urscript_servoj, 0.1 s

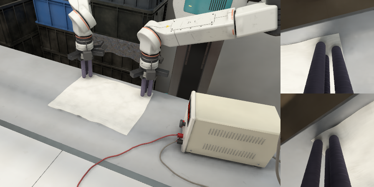R joints 142 67 8 120 -73 -63 42, 453 -409 13, 0 0 -100, -25 97 0, 16. L joints 94 3 67 97 -66 -80 115, 460 -131 13, 0 0 -100, 1 100 0, 15. Torso joints 687. Camera 1152 67 569, -75 -24 -62, -36 93 8
servoj([2.4749, 1.1766, 0.1402, 2.0964, -1.2767, -1.0930, 0.7359]) # right
rq_move(220) # right
servoj([1.6399, 0.0539, 1.1768, 1.6941, -1.1598, -1.3912, 2.0102]) # left
rq_move(221) # left
set_torso([0.687])

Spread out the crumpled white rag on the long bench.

servoj([2.5384, 1.2127, 0.0781, 2.1112, -1.2870, -1.1160, 0.7263]) # right
servoj([1.6452, 0.0342, 1.1722, 1.7022, -1.1576, -1.3843, 2.0320]) # left
